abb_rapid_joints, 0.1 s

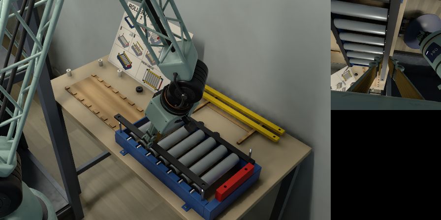R joints 24 21 135 36 41 35, 492 -60 157, 0 42 -91, -100 0 0, 21. Torso joints 55. Camera -42 -694 990, 52 55 -65, 73 -68 0
MoveAbsJ [23.7,20.7,135.1,36.3,40.9,35.0], vmax, fine, tool0;
g_MoveTo 20.9;
Set_torso [54.8];

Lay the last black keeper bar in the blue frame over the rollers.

MoveAbsJ [23.7,21.3,135.4,36.8,40.2,34.3], vmax, fine, tool0;
g_MoveTo 11.4;
